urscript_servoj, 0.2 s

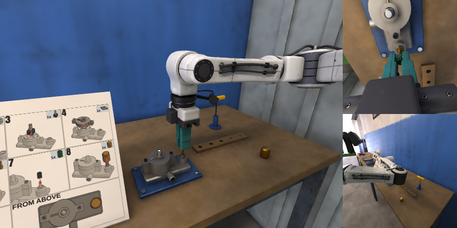R joints 28 79 -92 120 80 -94 -3, 757 198 95, -1 0 -100, 100 10 -1, 12. Torso joints 415. Base. Camera 354 363 364, 88 -29 -37, -31 -95 -2
servoj([0.4806, 1.3812, -1.6033, 2.0949, 1.3987, -1.6373, -0.0557])
rq_move(224)
set_torso([0.415])
set_base([0.000, 0.000, 0.0000])

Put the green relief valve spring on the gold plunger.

servoj([0.4803, 1.3781, -1.6071, 2.0934, 1.3937, -1.6353, -0.0565])
rq_move(231)
